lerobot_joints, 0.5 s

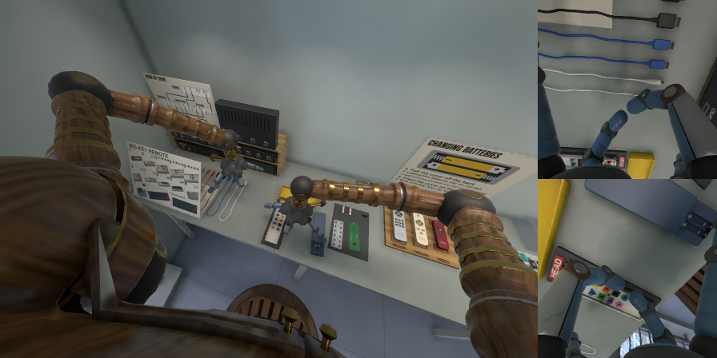R joints 23 72 -108 116 65 -82 -69, 472 44 68, 0 1 -100, -97 23 0, 16, tips 0 -18 163, 146 0 157, 0 18 163, -146 0 157. L joints 57 99 -127 108 87 -52 -81, 594 382 79, -1 0 -100, 64 77 -1, 7, tips 0 13 163, 146 0 158, 0 -13 163, -146 0 158. Torso joints 400. Base. Head 20 52. Camera 108 28 838, 58 21 -79, 34 -94 0
{"right_j1.pos": 22.8, "right_j2.pos": 71.7, "right_j3.pos": -108.4, "right_j4.pos": 115.8, "right_j5.pos": 64.9, "right_j6.pos": -82.0, "right_j7.pos": -68.7, "right_grip.pos": 8, "right_thumb_x.pos": 0.0, "right_thumb_y.pos": -18.2, "right_thumb_z.pos": 163.1, "right_index_x.pos": 146.3, "right_index_y.pos": 0.3, "right_index_z.pos": 157.4, "right_middle_x.pos": -0.5, "right_middle_y.pos": 17.8, "right_middle_z.pos": 163.3, "right_ring_x.pos": -146.4, "right_ring_y.pos": 0.1, "right_ring_z.pos": 157.3, "left_j1.pos": 57.3, "left_j2.pos": 98.7, "left_j3.pos": -127.4, "left_j4.pos": 108.3, "left_j5.pos": 86.9, "left_j6.pos": -52.0, "left_j7.pos": -81.0, "left_grip.pos": 3, "left_thumb_x.pos": 0.0, "left_thumb_y.pos": 12.9, "left_thumb_z.pos": 162.7, "left_index_x.pos": 145.7, "left_index_y.pos": 0.0, "left_index_z.pos": 157.5, "left_middle_x.pos": -0.3, "left_middle_y.pos": -13.5, "left_middle_z.pos": 163.0, "left_ring_x.pos": -145.8, "left_ring_y.pos": 0.0, "left_ring_z.pos": 157.8, "t1.pos": 400.4, "forward.pos": 0.0, "left.pos": 0.0, "turn_left.pos": 0.0, "pan.pos": 20.0, "tilt.pos": 51.6}

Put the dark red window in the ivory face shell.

{"right_j1.pos": 34.0, "right_j2.pos": 71.3, "right_j3.pos": -108.3, "right_j4.pos": 116.1, "right_j5.pos": 65.0, "right_j6.pos": -82.5, "right_j7.pos": -59.7, "right_grip.pos": 9, "right_thumb_x.pos": 0.0, "right_thumb_y.pos": -19.3, "right_thumb_z.pos": 163.1, "right_index_x.pos": 146.2, "right_index_y.pos": 0.4, "right_index_z.pos": 157.5, "right_middle_x.pos": -0.5, "right_middle_y.pos": 18.0, "right_middle_z.pos": 163.3, "right_ring_x.pos": -146.3, "right_ring_y.pos": 0.1, "right_ring_z.pos": 157.4, "left_j1.pos": 57.3, "left_j2.pos": 98.7, "left_j3.pos": -127.4, "left_j4.pos": 108.3, "left_j5.pos": 86.9, "left_j6.pos": -52.0, "left_j7.pos": -81.1, "left_grip.pos": 4, "left_thumb_x.pos": 0.0, "left_thumb_y.pos": 13.0, "left_thumb_z.pos": 162.7, "left_index_x.pos": 145.6, "left_index_y.pos": 0.0, "left_index_z.pos": 157.7, "left_middle_x.pos": -0.3, "left_middle_y.pos": -13.6, "left_middle_z.pos": 162.9, "left_ring_x.pos": -144.9, "left_ring_y.pos": 0.0, "left_ring_z.pos": 158.4, "t1.pos": 400.4, "forward.pos": 0.0, "left.pos": 0.0, "turn_left.pos": 0.0, "pan.pos": 19.9, "tilt.pos": 51.6}
